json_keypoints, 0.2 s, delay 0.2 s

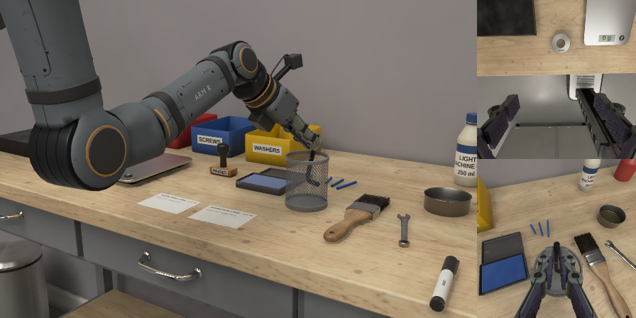R 588 -290 126, 71 -26 -66, -34 -94 0, 8. L 402 338 286, 0 0 -100, 0 -100 0, 106. Camera -275 -721 354, 79 55 -27, 56 -83 -1
{"right": {"points": [503.1, -258.6, 204.3, 592.9, -276.6, 125.5, 583.4, -302.9, 125.6]}, "left": {"points": [402.6, 337.8, 405.6, 402.4, 274.8, 285.6, 402.4, 400.8, 285.5]}}

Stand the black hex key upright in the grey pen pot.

{"right": {"points": [502.3, -258.6, 167.4, 590.9, -280.1, 88.7, 584.0, -298.9, 88.7]}, "left": {"points": [402.5, 337.9, 405.5, 402.3, 274.9, 285.4, 402.4, 400.9, 285.5]}}
